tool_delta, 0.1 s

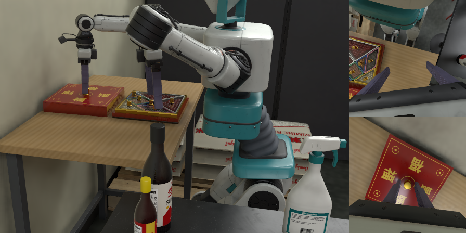R -342 497 1590, -4 100 0, -16 -1 99, 48. L -52 419 1262, 9 100 2, 21 0 -98, 128. Base. Camera 562, 1 36 93, 100 -3 0

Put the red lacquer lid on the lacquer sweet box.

R499500501 L500500500
